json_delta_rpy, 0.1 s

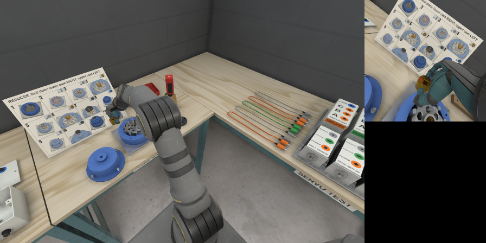R 623 -9 128, -1 25 -97, 100 8 1, 20, tips 14 16 91, 14 61 91, 5 37 54. Base. Camera 0 105 669, 52 -47 -71, -67 -75 0

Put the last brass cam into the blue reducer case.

{"arm": {"position": {"x": -7.4, "y": -17.3, "z": 5.1}, "rotation": {"roll": 0.2, "pitch": 0.1, "yaw": -1.9}, "grip": 0.06}}
